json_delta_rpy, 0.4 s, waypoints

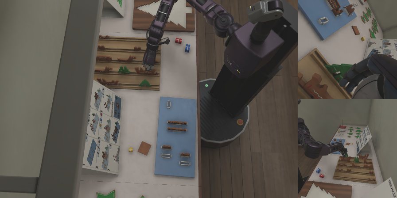R 393 -319 99, 22 -15 -96, 65 76 2, 19, tips 13 24 105, 20 56 106, 5 55 105, -8 33 56, -18 33 50. Base. Camera 843 269 1485, -23 -29 -93, -80 60 0

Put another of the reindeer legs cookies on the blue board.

{"arm": {"position": {"x": -39.6, "y": -152.8, "z": -28.4}, "rotation": {"roll": -1.0, "pitch": 0.5, "yaw": 1.9}, "grip": 0.24, "thumb": {"thumb_x": -0.1, "thumb_y": 0.0, "thumb_z": 0.0}, "index": {"index_x": 0.0, "index_y": -0.1, "index_z": 0.0}, "middle": {"middle_x": 0.0, "middle_y": -0.8, "middle_z": -0.1}, "ring": {"ring_x": 0.0, "ring_y": -0.1, "ring_z": 0.0}, "little": {"little_x": 0.0, "little_y": -0.7, "little_z": 0.2}}}
